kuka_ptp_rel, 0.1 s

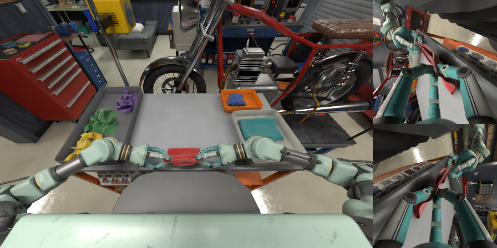R joints 36 58 -70 128 108 -36 2, 311 -57 973, -1 90 -43, 71 31 63, 1, tips 0 -10 149, 5 6 147, -3 7 146. L joints 17 56 -44 128 111 -51 5, 307 81 974, 1 -90 -43, -72 30 -63, 1, tips 0 11 145, 6 -5 143, -4 -5 143. Torso joints 460. Base. Head 0 52. Camera 100 0 1489, 61 0 -79, 0 -100 0

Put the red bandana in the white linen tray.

R: PTP_REL {A1 1.74, A2 0.20, A3 -0.42, A4 0.22, A5 0.99, A6 -0.16, A7 4.64}
R: GRIP(14.5)
L: PTP_REL {A1 1.29, A2 0.06, A3 -0.20, A4 -0.30, A5 1.88, A6 0.07, A7 2.84}
L: GRIP(0.0)
